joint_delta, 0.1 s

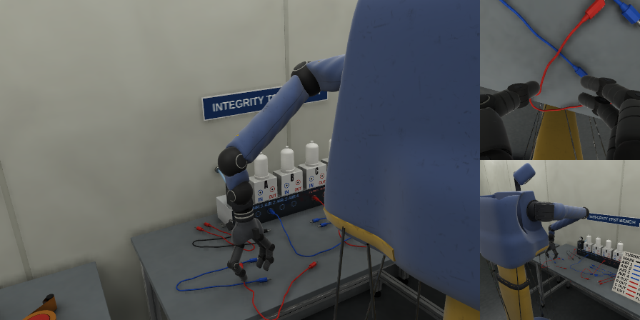R joints 81 4 -119 103 -64 -7 -91, 501 123 68, -14 -2 -99, 15 -99 0, 61, tips 0 -43 169, 15 40 170, -15 41 170. Torso joints 935. Base. Camera -361 719 799, 79 -52 -32, -57 -82 -6

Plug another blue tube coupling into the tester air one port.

R538493461476516536276480t500510490i500489491m500489490 B500500500
